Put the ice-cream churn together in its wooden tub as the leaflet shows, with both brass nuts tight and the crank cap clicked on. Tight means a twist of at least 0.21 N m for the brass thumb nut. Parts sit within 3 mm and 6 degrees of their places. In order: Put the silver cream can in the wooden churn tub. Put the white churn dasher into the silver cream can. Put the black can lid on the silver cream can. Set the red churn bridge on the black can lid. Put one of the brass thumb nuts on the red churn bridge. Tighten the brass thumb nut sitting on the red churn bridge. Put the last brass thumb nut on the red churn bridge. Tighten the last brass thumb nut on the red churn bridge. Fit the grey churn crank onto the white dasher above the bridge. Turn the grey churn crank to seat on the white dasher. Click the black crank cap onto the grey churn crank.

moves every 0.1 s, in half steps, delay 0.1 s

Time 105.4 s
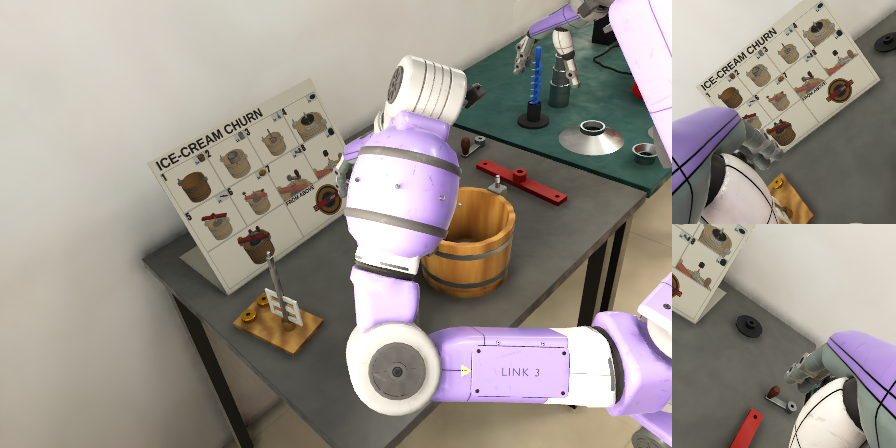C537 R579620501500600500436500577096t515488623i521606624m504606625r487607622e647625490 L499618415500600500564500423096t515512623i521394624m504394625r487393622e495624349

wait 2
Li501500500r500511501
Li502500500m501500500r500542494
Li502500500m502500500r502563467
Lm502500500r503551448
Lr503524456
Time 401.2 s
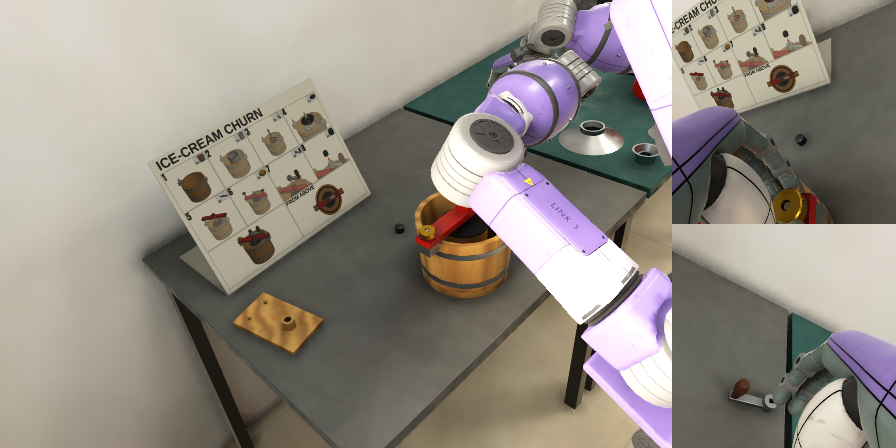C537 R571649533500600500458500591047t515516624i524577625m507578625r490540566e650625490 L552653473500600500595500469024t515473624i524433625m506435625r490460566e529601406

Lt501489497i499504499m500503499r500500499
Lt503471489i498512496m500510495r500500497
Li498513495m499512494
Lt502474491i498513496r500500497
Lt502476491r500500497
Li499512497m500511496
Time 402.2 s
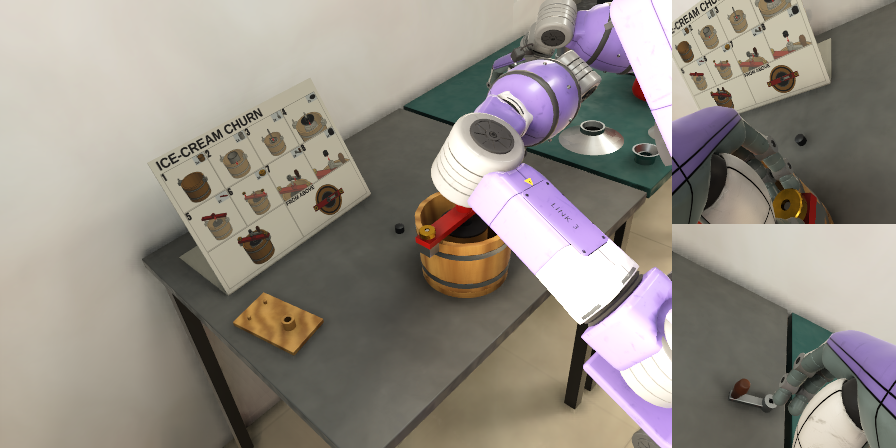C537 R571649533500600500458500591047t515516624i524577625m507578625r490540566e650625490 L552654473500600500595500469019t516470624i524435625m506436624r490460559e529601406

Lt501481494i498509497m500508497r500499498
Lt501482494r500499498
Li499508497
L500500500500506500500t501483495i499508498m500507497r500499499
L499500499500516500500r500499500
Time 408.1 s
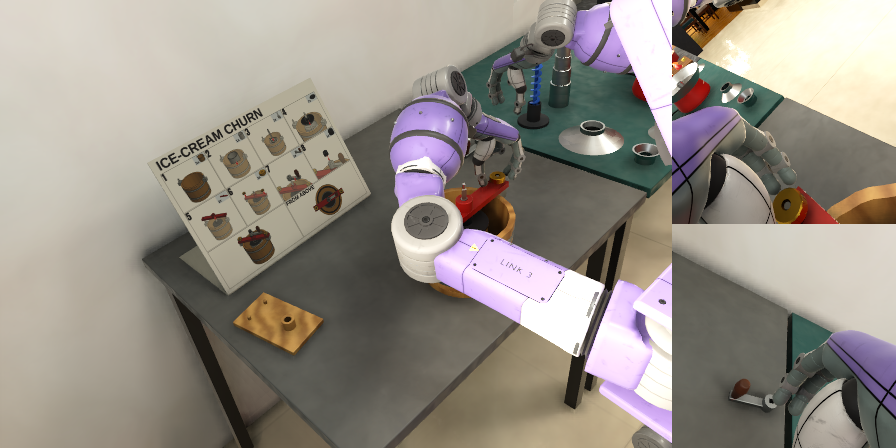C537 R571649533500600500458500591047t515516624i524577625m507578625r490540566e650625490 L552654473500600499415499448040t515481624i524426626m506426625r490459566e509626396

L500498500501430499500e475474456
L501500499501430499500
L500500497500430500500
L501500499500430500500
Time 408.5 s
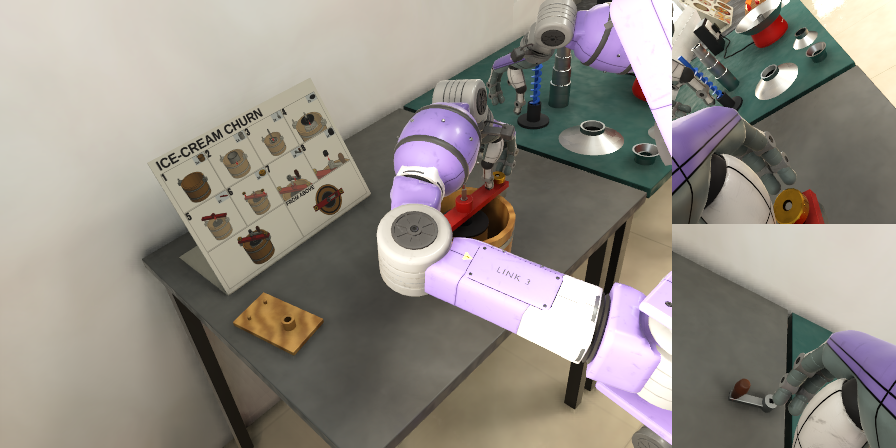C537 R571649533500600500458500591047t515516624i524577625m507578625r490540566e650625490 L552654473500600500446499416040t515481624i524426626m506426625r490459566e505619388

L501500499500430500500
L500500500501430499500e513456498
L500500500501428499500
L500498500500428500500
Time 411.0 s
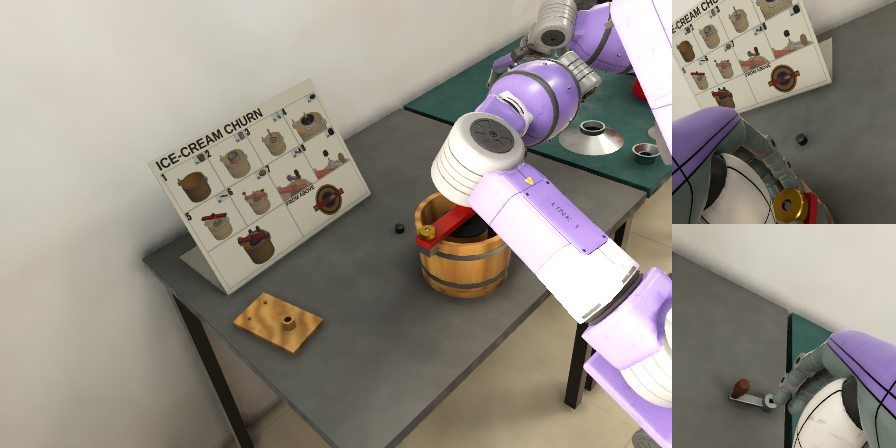C537 R571649533500600500458500591047t515516624i524577625m507578625r490540566e650625490 L552654473500600500595500469020t516471624i523435625m506436624r490459564e529601406

Li498515495m499512495r500500497
Lt502475491i498514496m500511496r500500497
Lt502477492m500510496r500500497
Lt501479493i498512496m500509497
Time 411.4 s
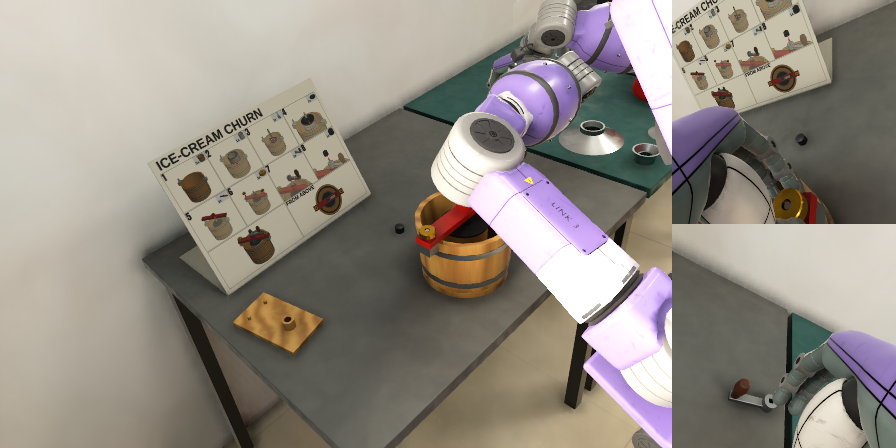C537 R571649533500600500458500591047t515516624i524577625m507578625r490540566e650625490 L552654472500600500595500469019t516470624i524436625m506437624r490460560e529601406

Lt501482494i498511497m500507497r500499497
Lt501484495i498510497m500506498
Lt501486496i499509498r500499498
Lt501487496m500505498r500499498
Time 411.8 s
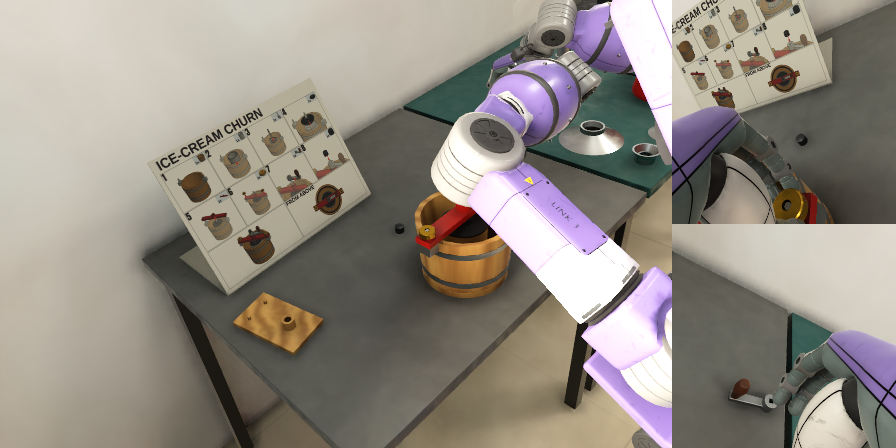C537 R571649533500600500458500591047t515516624i524577625m507578625r490540566e650625490 L552654472500600500595500469020t516471624i524436626m506437625r490458556e529601406

Li499508497
Li498508498r500499499
Lt500487497
L500500500500506500500t501485496i499509498
L499500499500516500500t501484496m500506498
L499500499500528500500t501485496i499509497
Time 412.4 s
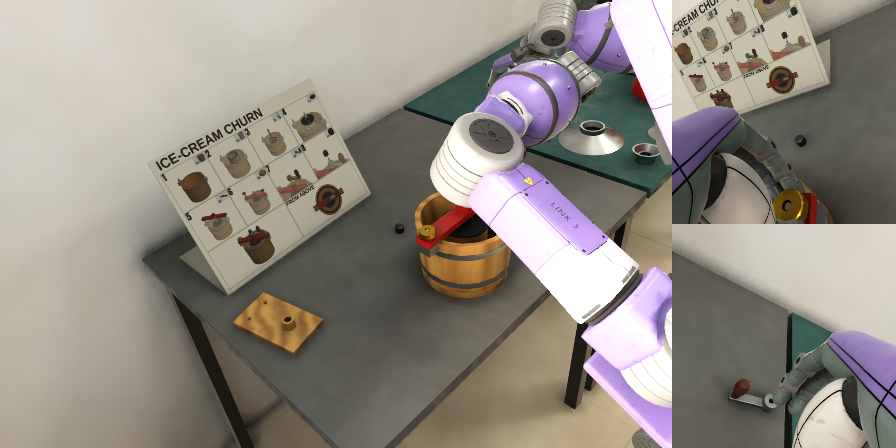C537 R571649533500600500458500591047t515516624i524577625m507578625r490540566e650625490 L552654472500600500593500464020t516471624i524436626m506437625r490457556e528601405

L499500501500540500500m500505498
L499500501499550499500
L500500500501550499500
L500500500501550499500e465508468
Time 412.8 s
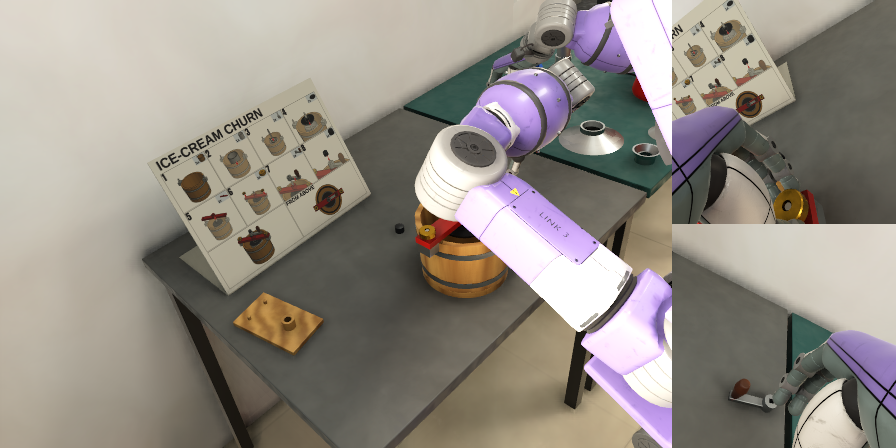C537 R571649533500600500458500591047t515516624i524577625m507578625r490540566e650625490 L552654473500600500577500436020t516471624i524436625m506437625r490457556e521603400

L500500500500550500500t501484495m500506498
L500500500500552500500
L501502501500550500500
L500500503500550500500
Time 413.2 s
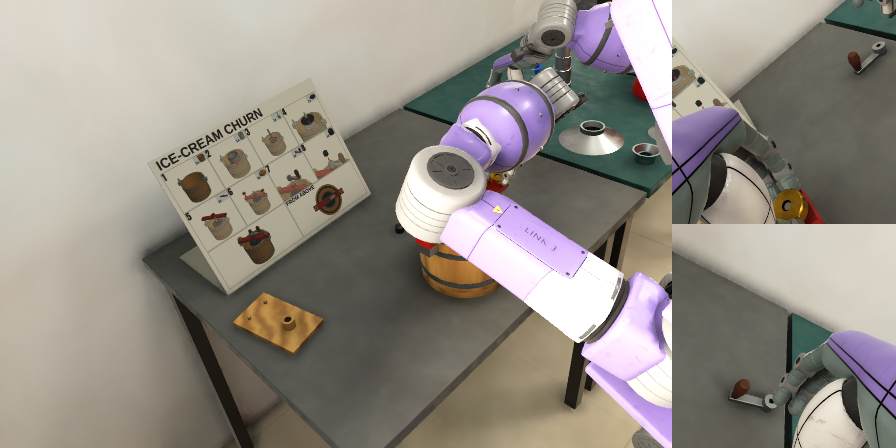C537 R571649533500600500458500591047t515516624i524577625m507578625r490540566e650625490 L552654473499600500548500412020t516471624i524436625m506436625r490457556e514606394

L499500501499550499500e473518473
L500500500500550497500t501486496m500505498
L500500500501550499500t501487496i498508498
L500500500500550500500
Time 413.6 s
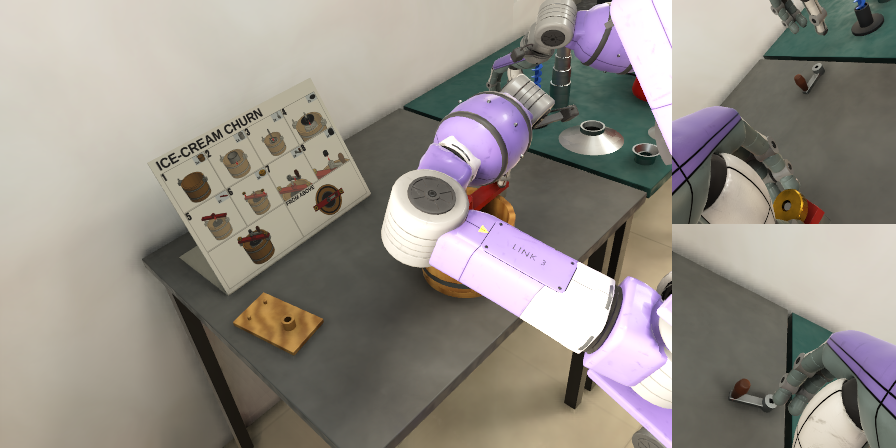C537 R571649533500600500458500591047t515516624i524577625m507578625r490540566e650625490 L552654473500600500513500401020t515471624i524436625m506436625r490457556e508610389

L500500500500552500500
L500500500500552500500t501486496
L500502500500552500500e491520495
L500502500500550500500
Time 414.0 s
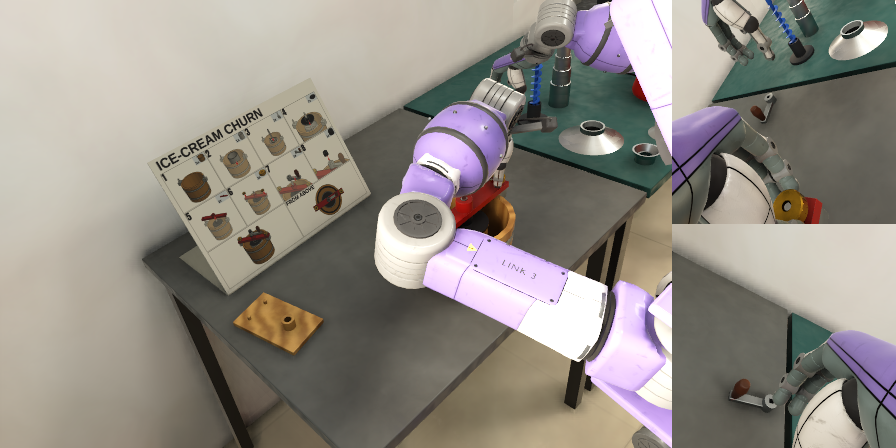C537 R571649533500600500458500591047t515516624i524577625m507578625r490540566e650625490 L552654473500600500475500403020t515471624i523436625m506437625r490457556e505616387

L499502501500550500500
L499502501500550500500
L500502500500552500500t501484495i499509497
L500502500500552500500t501482495i499510497m500507498
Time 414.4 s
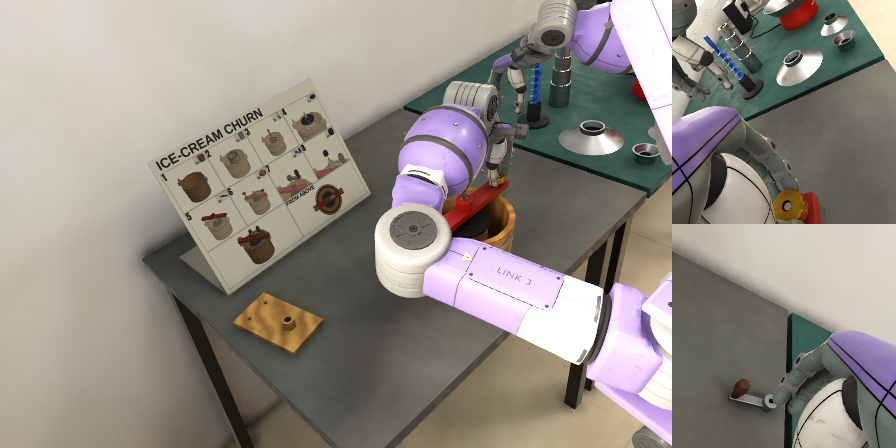C537 R571649533500600500458500591047t515516624i524577625m507578625r490540566e650625490 L552654473500600500442500419020t516471624i523436625m506437625r490457556e505622389

L500500500500550500500t501481494i499511496m500507497
L500500500499550501500t502478493i498512496m500509496
L501500501499550501500t502479493i498512496
L500500500500552500500t501483495i498510497m500507497e523506534
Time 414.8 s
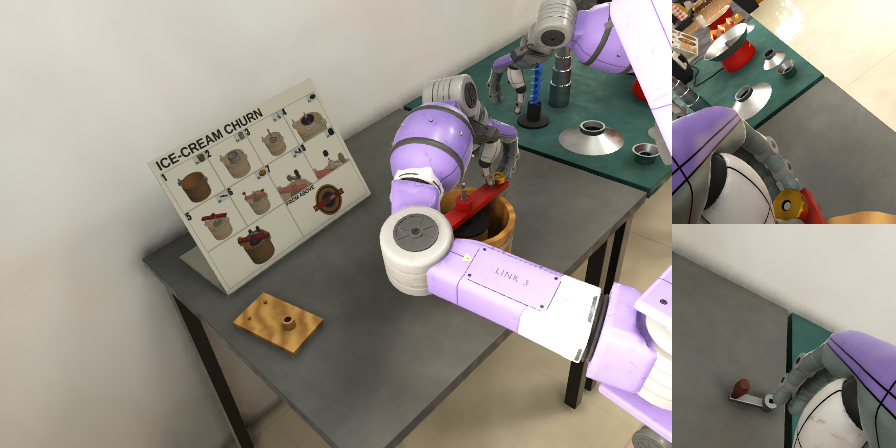C537 R571649533500600500458500591047t515516624i524577625m507578625r490540566e650625490 L552654473500600500416500445019t515471624i523436625m506437624r490457556e509626396

L500500500500550500500t502480493i499511496m500507497
L500500500500544500500t502479493i499512496m500508497
L500500500500536500500t501486496i499508498m500505498r500499500
L500500500500522500500
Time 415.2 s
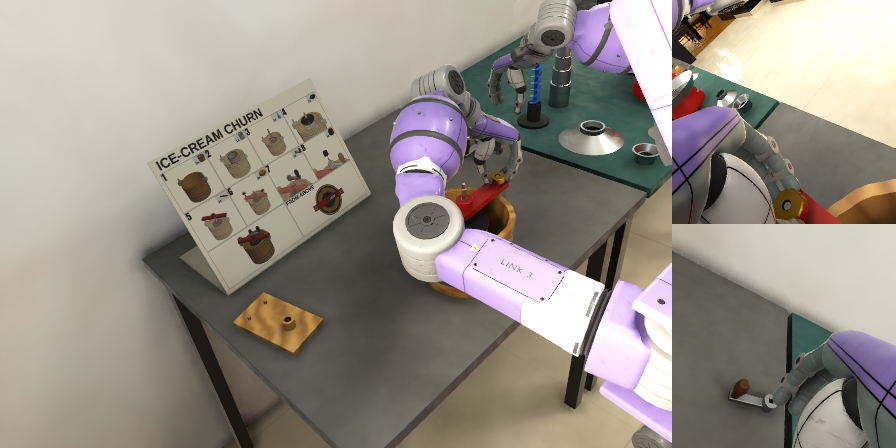C537 R571649533500600500458500591047t515516624i524577625m507578625r490540566e650625490 L552654473501600500403501475019t516471624i524436625m507436625r490457556e514627402

L500500500499510501500
hold
hold
Lt501490497i499507498m500504498
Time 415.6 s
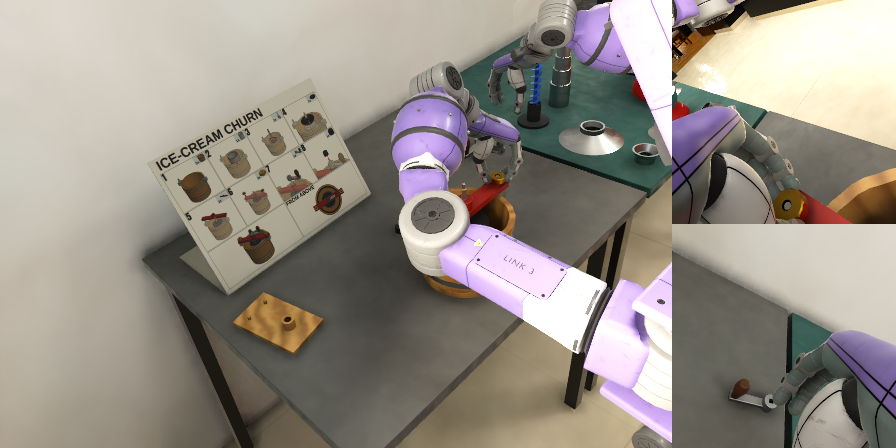C537 R571649533500600500458500591047t515516624i524577625m507578625r490540566e650625490 L552654473500600500402500479023t515473624i524434625m507435625r490456556e515627403

Lt500497499i500502499m500501499
Lt500501500i500499500m500499500
Lt500501500m500499500
Lt500502500i500498500m500498500
Lt500502500i500497500m500497500
Lt500505500i500494500m500494500r500501502
Lt500507500i500493500m500493500r500502505
Lm500494501r500501505
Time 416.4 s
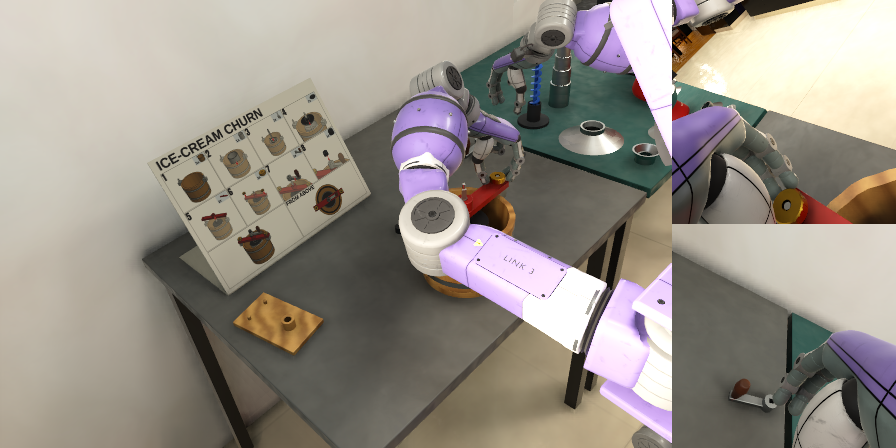C537 R571649533500600500458500591047t515516624i524577625m507578625r490540566e650625490 L552654473500600500402500479036t515479624i524427625m507428625r490458559e515627403

Lr500501505
Lr500501505
hold
Lr500501503
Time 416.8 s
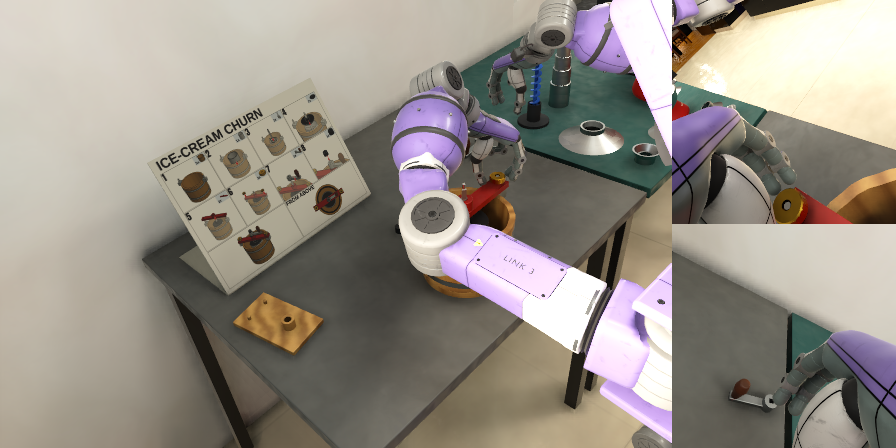C537 R571649533500600500458500591047t515516624i524577625m507578625r490540566e650625490 L552654473500600500402500479039t515481624i524426625m507426625r490459564e515627403

hold
hold
L500500500500486500500
L500500500500468500500
L499500499500450500500e468494460
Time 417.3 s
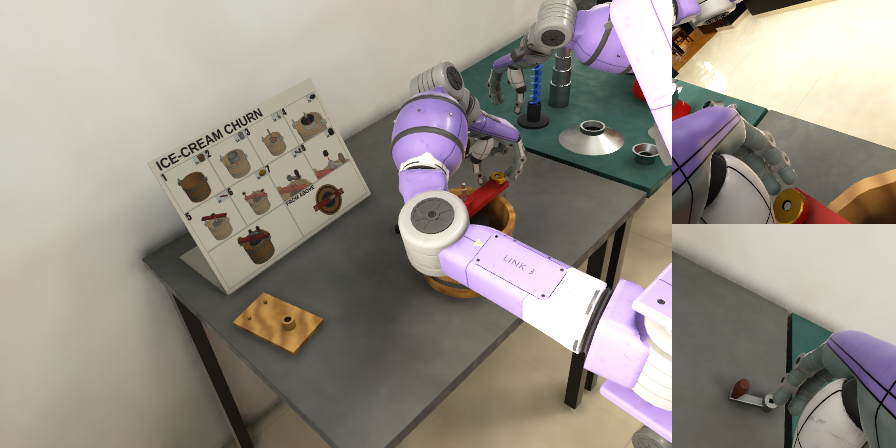C537 R571649533500600500458500591047t515516624i524577625m507578625r490540566e650625490 L552654473500600499405500469040t515481624i524426625m507426625r490460566e513627401

L499500499501436501500
L500500500503430500500
L500500500501430499500e475474456
L501498499501430499500
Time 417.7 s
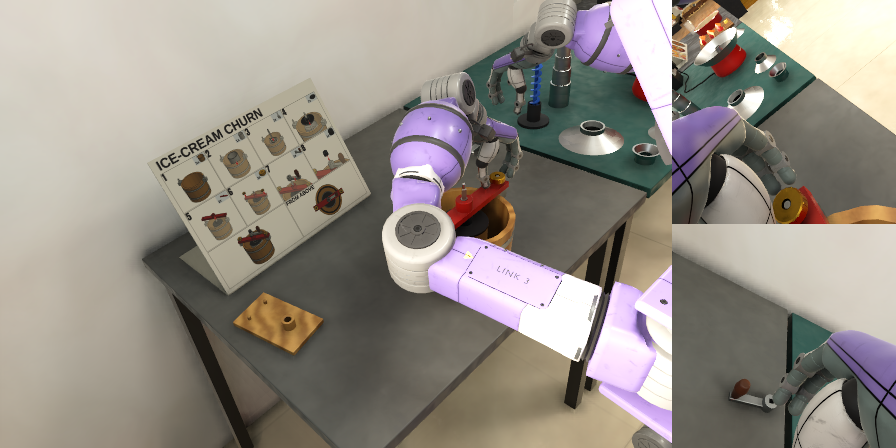C537 R571649533500600500458500591047t515516624i524577625m507578625r490540566e650625490 L552654473499600500431499428040t515481624i524426625m507426625r490460566e506623391

L501498499501430499500
L501500499500430500500
L500500500499428499500e507456490
L500500500501430499500
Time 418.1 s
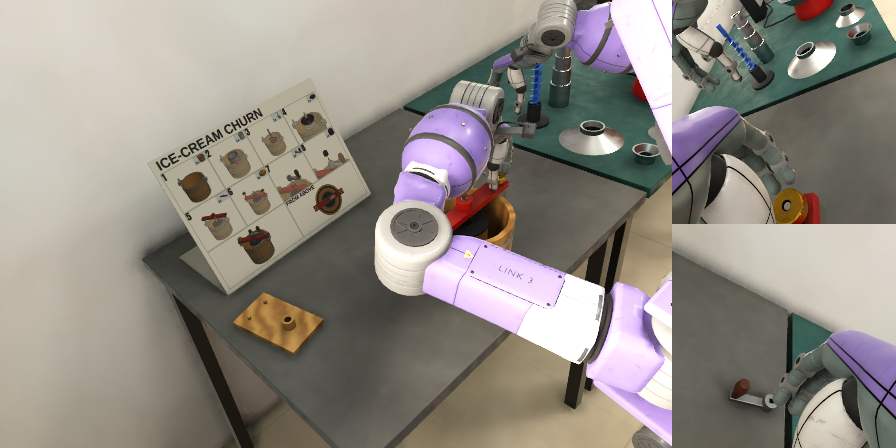C537 R571649533500600500458500591047t515516624i524577625m507578625r490540566e650625490 L552654473499600500470499405040t515481624i524426625m507426625r490460566e506615387

L501500499500430500500
L501500499500430500500
L503500500500428500500e531458523
L501498501500428500500
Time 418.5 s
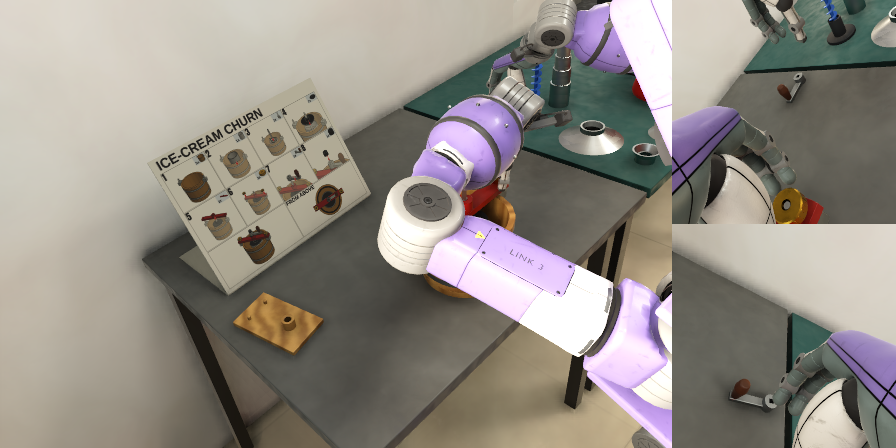C537 R571649533500600500458500591047t515516624i524577625m507578625r490540566e650625490 L552654473500600500521500402040t515481624i524426625m507426625r490460566e510607390

L500498500500428500500
L500500500500430500500
L500500500500430500500
L503502500500428500500
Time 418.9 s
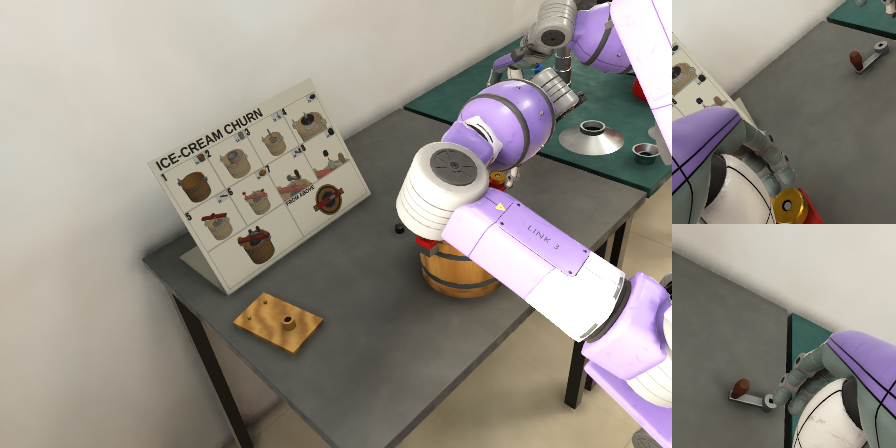C537 R571649533500600500458500591047t515516624i524577625m507578625r490540566e650625490 L552654473500600500572500431040t515481624i524426625m507426625r490460566e519602398

L503500500499432501500
L503500500499444501500
L501500501500460500500
L500500500500478500500
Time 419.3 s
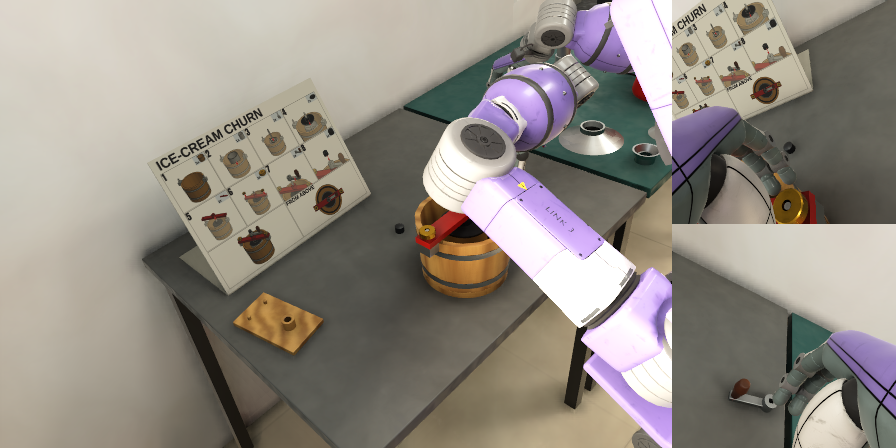C537 R571649533500600500458500591047t515516624i524577625m507578625r490540566e650625490 L552654472500600500593500463040t515481624i524426625m507426625r490460566e528601406

hold
hold
Lt500498501i500503500m500503500
L500502500500500500500t500492501i500509500m500509500
Lt500489500i500512500m500512500
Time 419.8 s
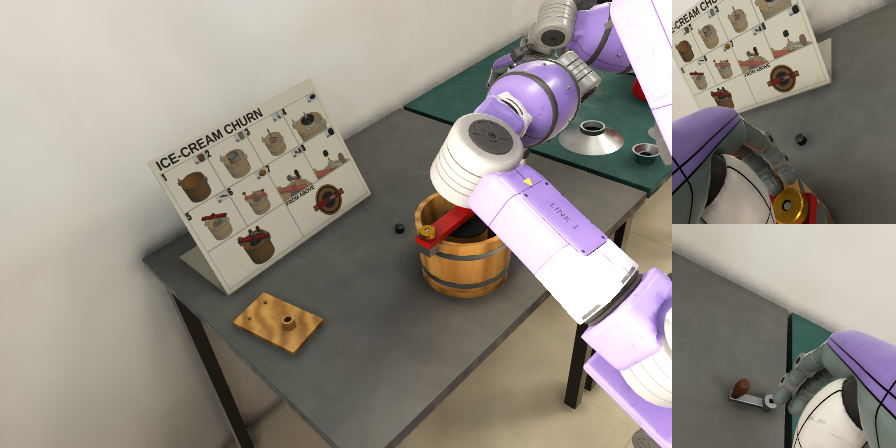C537 R571649533500600500458500591047t515516624i524577625m507578625r490540566e650625490 L552654473500600500595500469037t515480624i524427625m507427626r490460566e528601406

Lt500488500i500511500m500511500
Lt501489497i499505498m500505498r500500499
Lt502475490i497512495m499511494r500500497
Lt504461481i496518492m499517490
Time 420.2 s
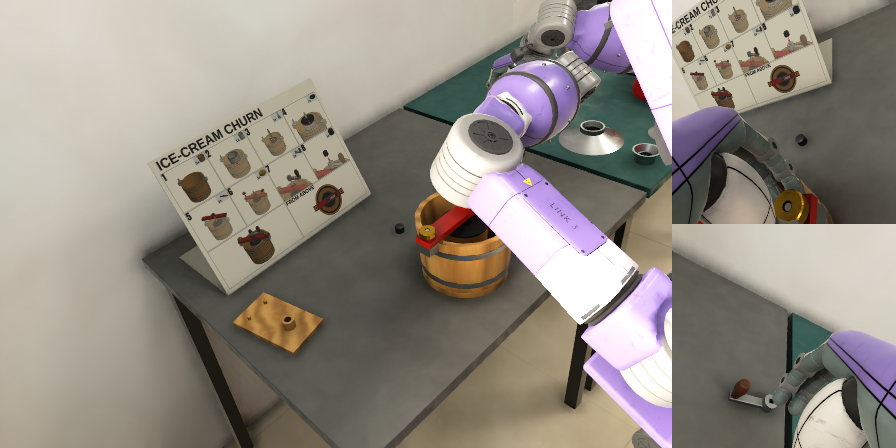C537 R571649533500600500458500591047t515516624i524577625m507578625r490540566e650625490 L552654473500600500595500469020t515471624i524436625m506436625r490460565e528601406

Lt504462481i497520492m499518491r500500497
L500498500t505462481m499518491r500500497
Lt505462481i497521492
Li496520492r500500497
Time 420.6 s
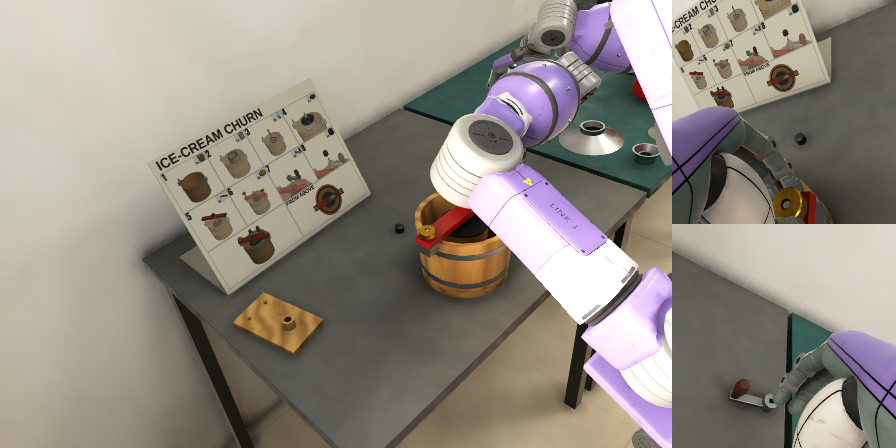C537 R571649533500600500458500591047t515516624i524577625m507578625r490540566e650625490 L552654473500600500595500469018t515469624i524436625m506436624r490460560e528601406

Lt504464483m499517492r500499497
Lt504465483i497519493
Lt504466484i498518493m500516492r500499498
Lt504467485m500515493r500499498
hold
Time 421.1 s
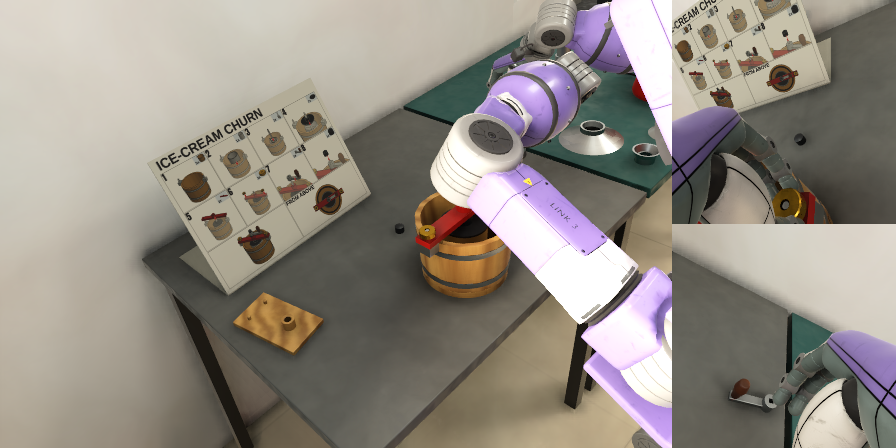C537 R571649533500600500458500591047t515516624i524577625m507578625r490540566e650625490 L552654473500600500595500469018t515469624i523436625m505437624r490458557e528601406

Lt503468486i498517494r500499499
L499498499500502500500t503469486
L499498499500510500500m501514494
L500500500500520500500
L500500500500532500500t502469486
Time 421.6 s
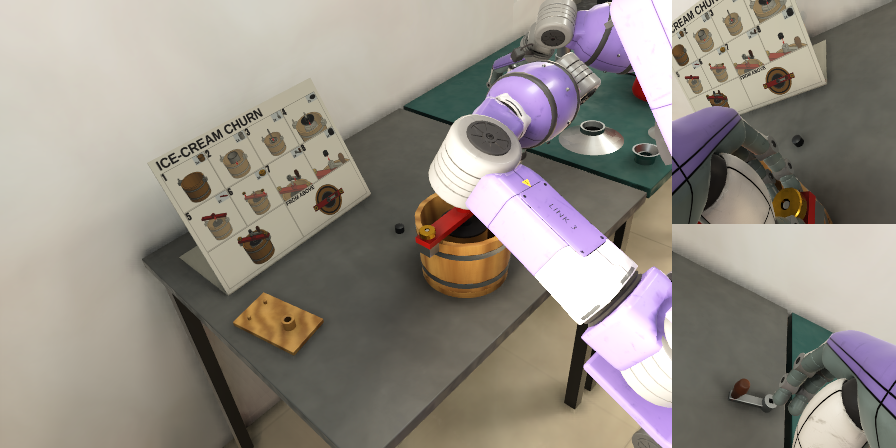C537 R571649533500600500458500591047t515516624i524577625m507578625r490540566e650625490 L552654473500600500593500462018t515469624i524436625m506437625r490457556e527602405

L500500500500542500500
L500500500500546500500e467502470
L500500500500546500500
L499500501500546500500t503470487i497516494
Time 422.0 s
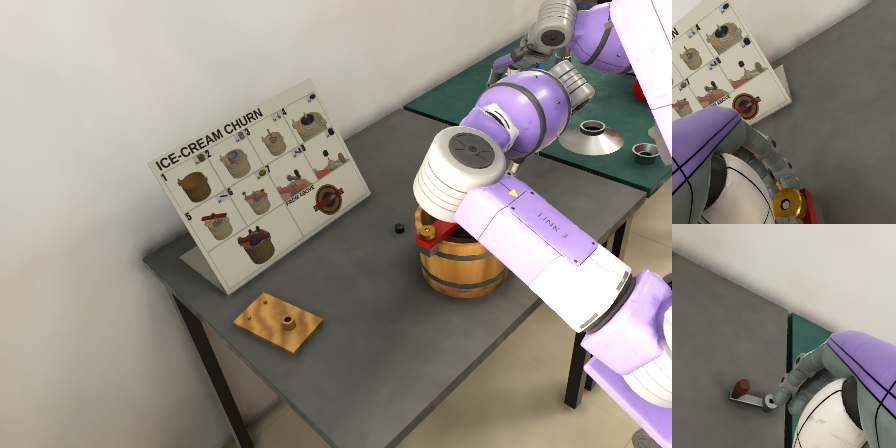C537 R571649533500600500458500591047t515516624i524577625m507578625r490540566e650625490 L552654473499600500573500432018t514469624i524436625m506436625r490457556e521602400

L499500501499548499500
L499500501500548500500e469510469
L500500500501546499500
L497498500501546499500
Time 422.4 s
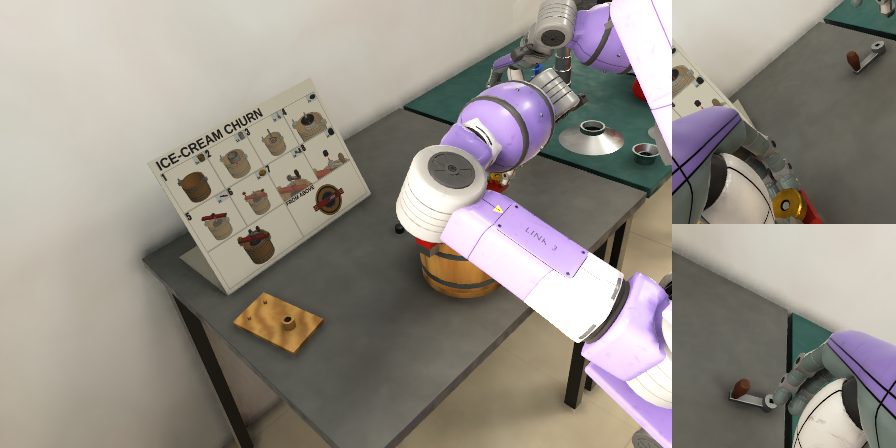C537 R571649533500600500458500591047t515516624i524577625m507578625r490540566e650625490 L552654473499600500549500413018t514470624i524436625m506436625r490457556e514605394

L499498501499548499500
L499500501500548500500
L499500501500548500500
L499500501500546500500
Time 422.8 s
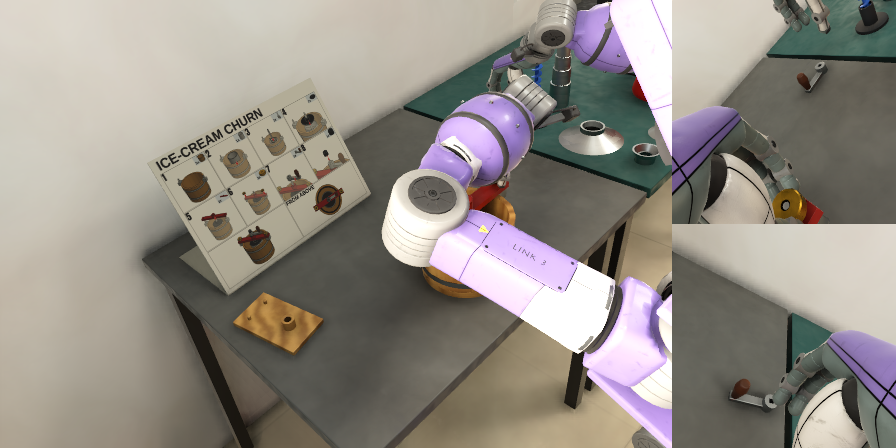C537 R571649533500600500458500591047t515516624i524577625m507578625r490540566e650625490 L552654473499600500515500401018t515470624i524436625m506437625r490457556e508610389

L499500501499546499500e487518488
L499500501499548499500
L500500500501546499500
L500500500501536499500t503468486
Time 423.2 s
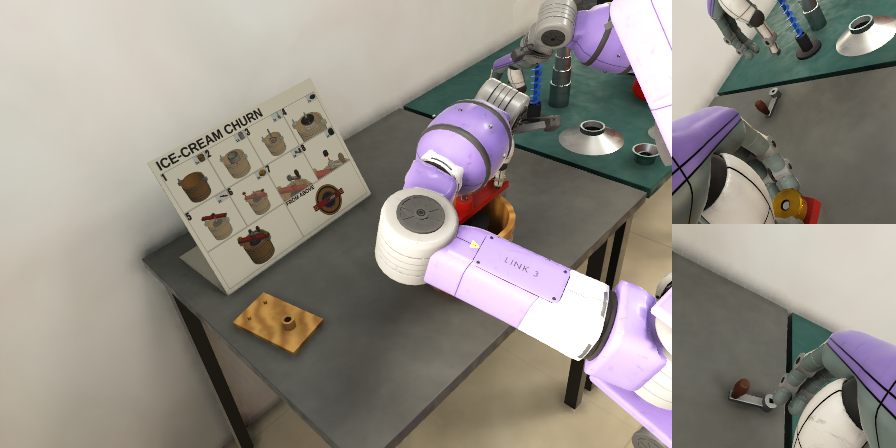C537 R571649533500600500458500591047t515516624i524577625m507578625r490540566e650625490 L552654473500600500478500402018t515470624i524436625m506437625r490457556e506615387

L499500501500526500500
L500500503500514500500
L500500503500506500500
hold
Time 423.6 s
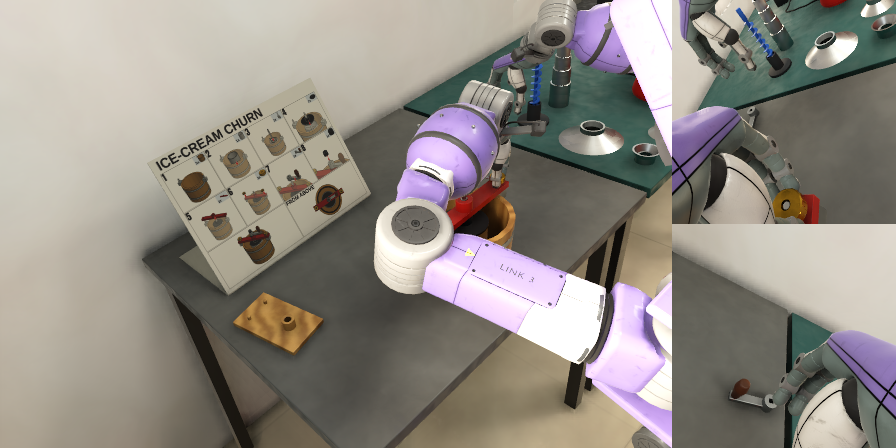C537 R571649533500600500458500591047t515516624i524577625m507578625r490540566e650625490 L552654473500600500469500405018t515470624i524436625m506437625r490457556e505617387

hold
L500500500500504500500
L500500500500508500500
L500500503500512500500
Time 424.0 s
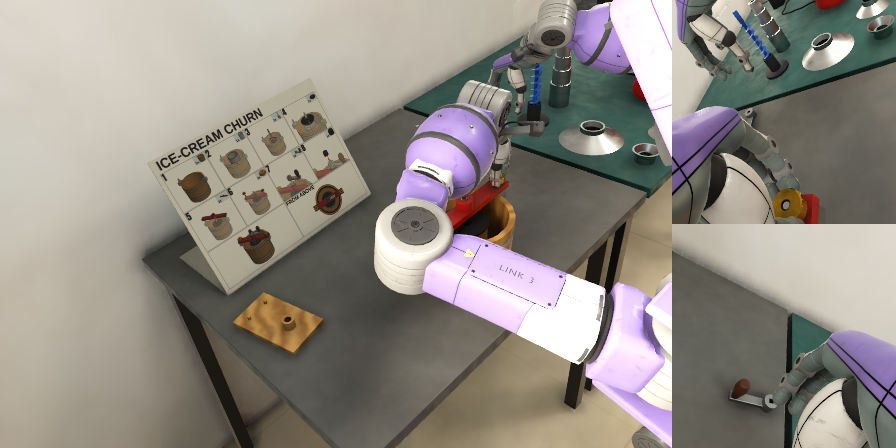C537 R571649533500600500458500591047t515516624i524577625m507578625r490540566e650625490 L552654473500600500466500406018t515470624i524436625m506437625r490457556e505618387

L500500503500514500500
L500500503501516499500
L500500503501518499500
L500500503500518500500
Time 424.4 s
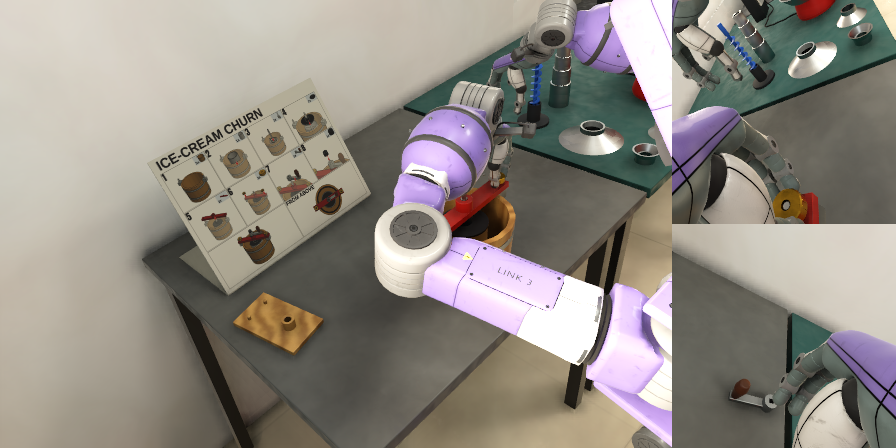C537 R571649533500600500458500591047t515516624i524577625m507578625r490540566e650625490 L552654473500600500455500411018t516470624i524436625m506437625r490457556e505620388

L501500501500518500500e502502504
L501500501500514500500
L501500501500510500500
hold
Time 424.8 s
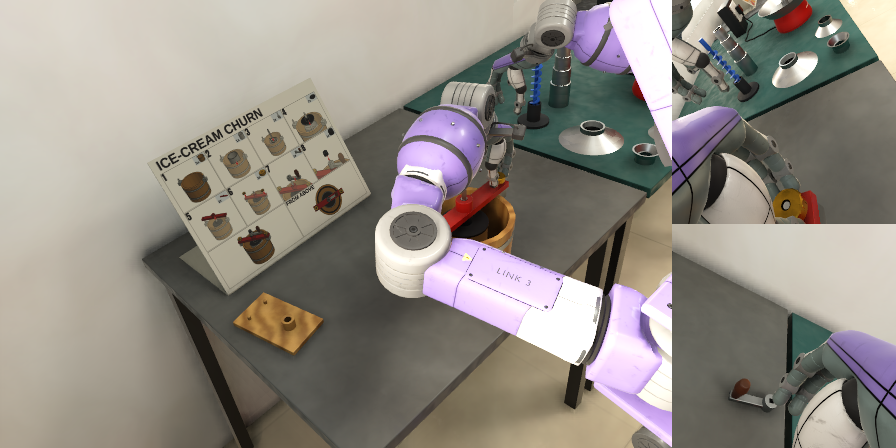C537 R571649533500600500458500591047t515516624i524577625m507578625r490540566e650625490 L552654473500600500446500416018t516470624i524436625m506437625r490457556e505621389

hold
L501500501500504500500
L501500501500508500500
L501500501500512500500
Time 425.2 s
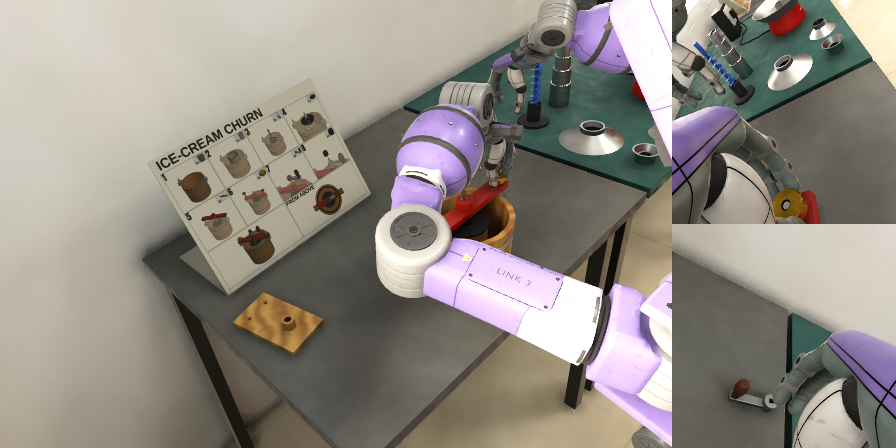C537 R571649533500600500458500591047t515516624i524577625m507578625r490540566e650625490 L552654473500600500442500418018t516470624i524436625m506437625r490457556e505621389

L501500501500516500500
L501500501500518500500
L501500501501518499500
L501500501501518499500
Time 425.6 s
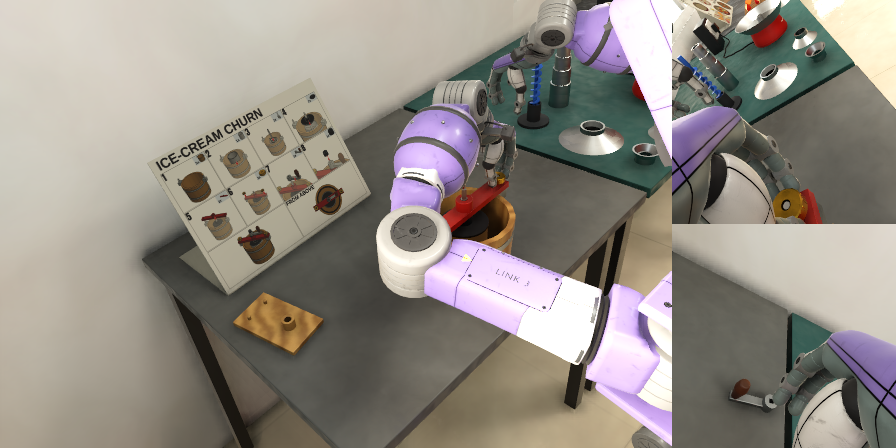C537 R571649533500600500458500591047t515516624i524577625m507578625r490540566e650625490 L552654473500600500433500426018t516470624i524436625m506437625r490457556e506623391

L501500501500518500500
L501500501500516500500
L501500501500510500500
L501500501500506500500
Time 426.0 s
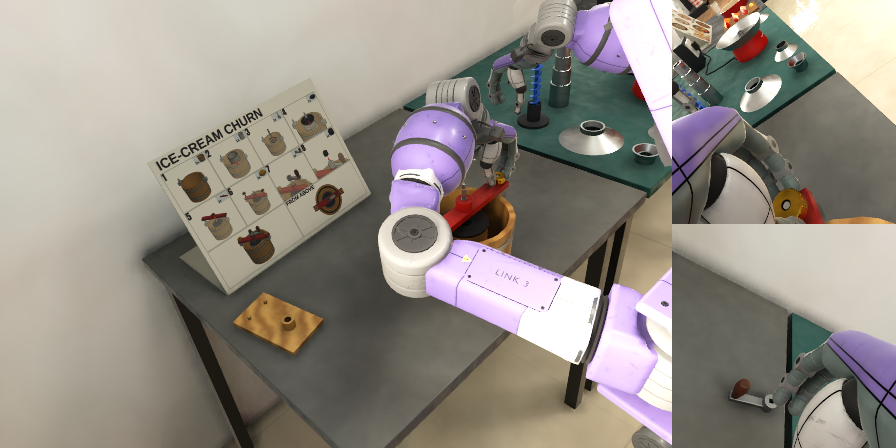C537 R571649533500600500458500591047t515516624i524577625m507578625r490540566e650625490 L552654473500600500426500432018t516470624i524436625m506437625r490457556e507625392

hold
hold
L501500501500504500500
L501500501500508500500t501468486
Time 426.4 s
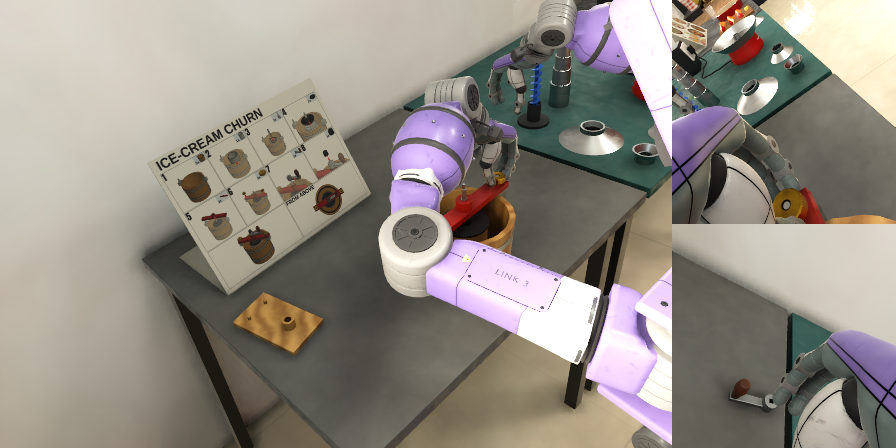C537 R571649533500600500458500591047t515516624i524577625m507578625r490540566e650625490 L552654473500600500425500434018t516470624i524436625m506437625r490457556e507625393

L501500501500512500500
L501500501500516500500
L501500501500518500500
L501500501500518500500e508498510
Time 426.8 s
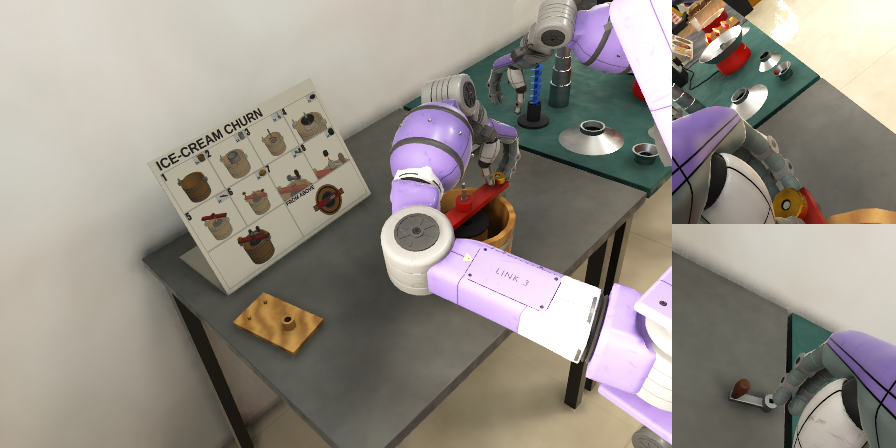C537 R571649533500600500458500591047t515516624i524577625m507578625r490540566e650625490 L552654473500600500418500442018t516470624i524436625m506437625r490457556e508626395

L500500500500518500500
L500500500500516500500
L500500500500514500500
L500500500500510500500
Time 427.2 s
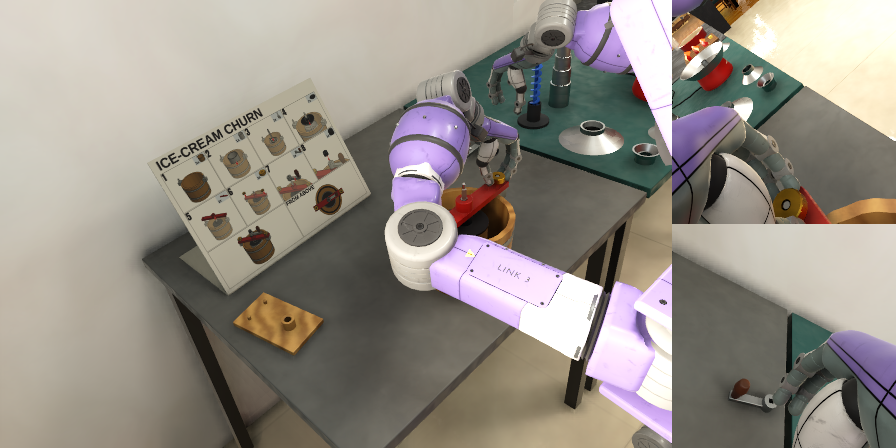C537 R571649533500600500458500591047t515516624i524577625m507578625r490540566e650625490 L552654473500600500412500452018t516470624i524436625m506437625r490457556e510626397

L500500500500506500500
hold
hold
L500500500500506500500
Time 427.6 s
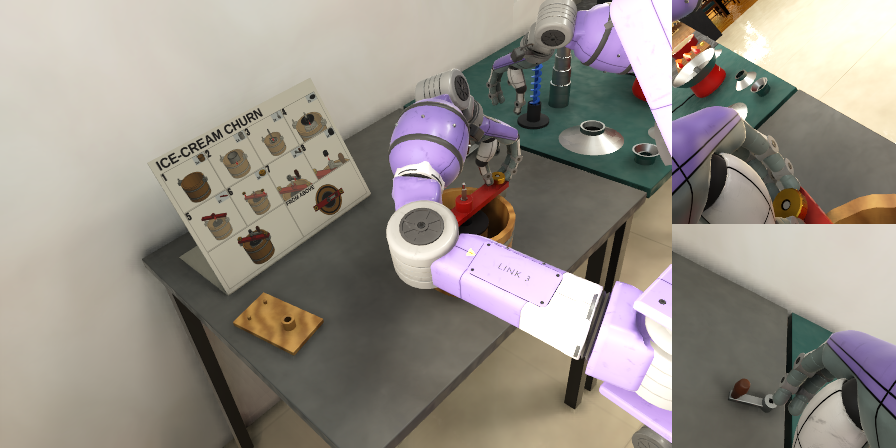C537 R571649533500600500458500591047t515516624i524577625m507578625r490540566e650625490 L552654473500600500411500455018t516470624i524436625m506437625r490457556e510626397

L500500500500514500500
L500500500500518500500
L501500499500516500500
L501500499500510500500
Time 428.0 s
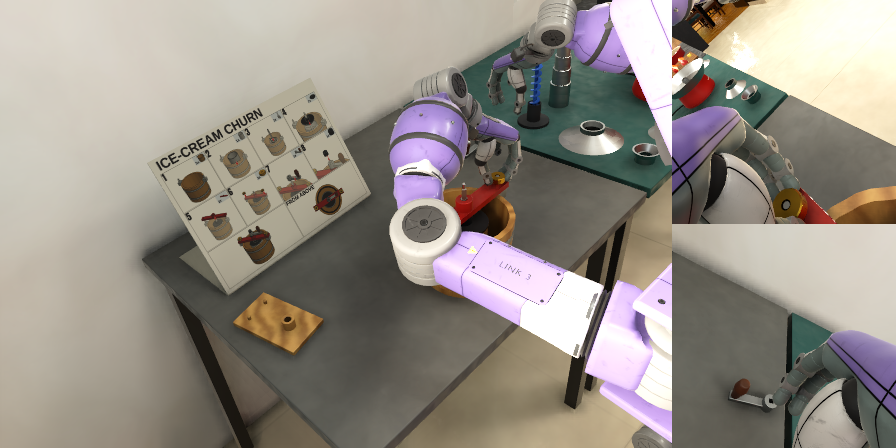C537 R571649533500600500458500591047t515516624i524577625m507578625r490540566e650625490 L552654473500600500407500464018t515470624i524436625m506437625r490457556e512627399

hold
hold
L500500500500508500500t500468486
L500500500500514500500
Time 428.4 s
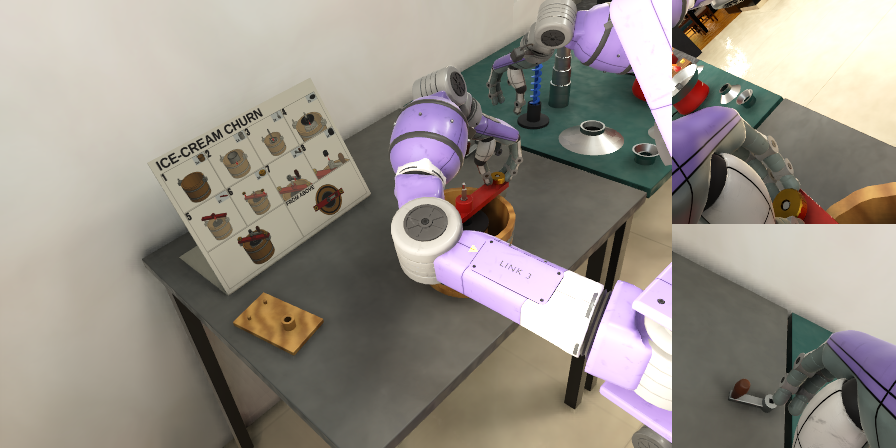C537 R571649533500600500458500591047t515516624i524577625m507578625r490540566e650625490 L552654473500600500406500467018t515470624i524436625m506437625r490457556e512627400

L500500500500518500500
L500500500500516500500
L500500500500510500500
hold
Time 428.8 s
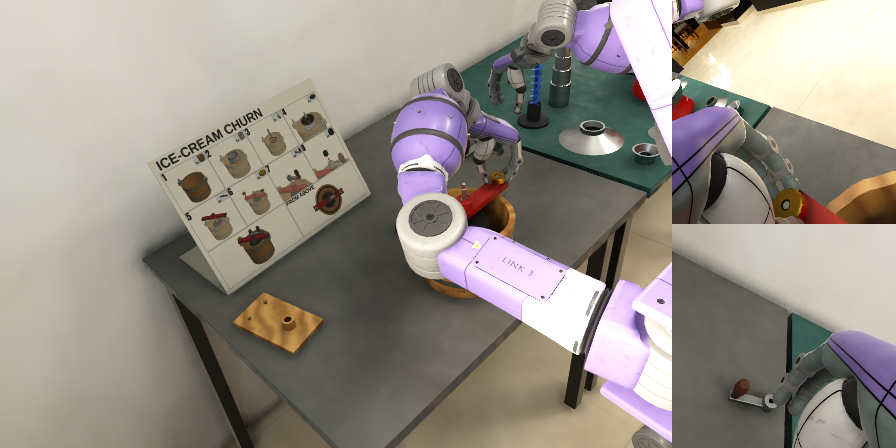C537 R571649533500600500458500591047t515516624i524577625m507578625r490540566e650625490 L552654473500600500403500477018t515470624i524436625m506437625r490457556e514627403

hold
L500500500500504500500
hold
hold
Lt499475491i498513496m500511495
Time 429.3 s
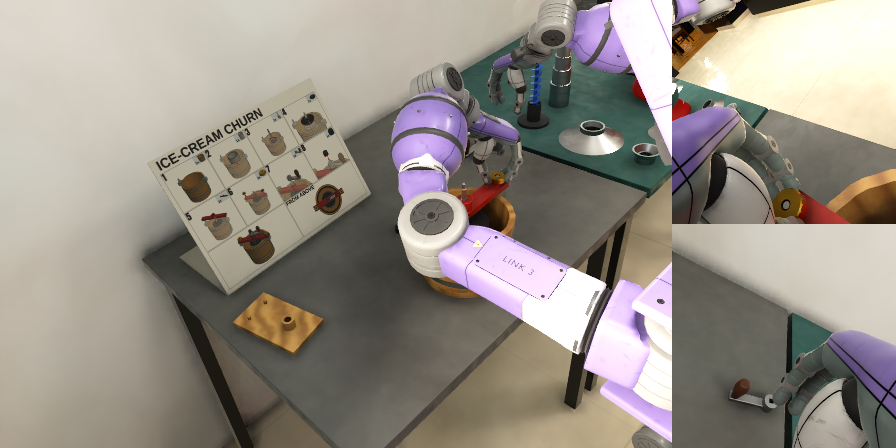C537 R571649533500600500458500591047t515516624i524577625m507578625r490540566e650625490 L552654473500600500402500478018t515470624i524436625m506437625r490457556e514627403

L500500500500502500500t500491498i499504499m500504499
Lt500501500i500499500m500499500
Lt500501500i500499500m500499500
Lt500501500i500498500m500498500
Lt500502500i500498500m500498500
